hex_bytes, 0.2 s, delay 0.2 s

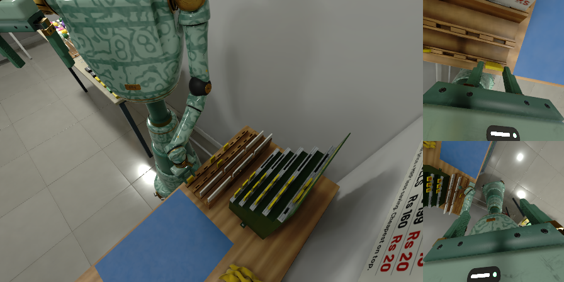R -389 244 399, 0 100 0, -100 0 3, 110. L -140 902 409, 18 97 -17, -70 0 -72, 43. Base. Camera 959, -3 82 57, 100 3 0

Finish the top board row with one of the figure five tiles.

8008008008008008000008047FE7F87F080A7FCC62800800800
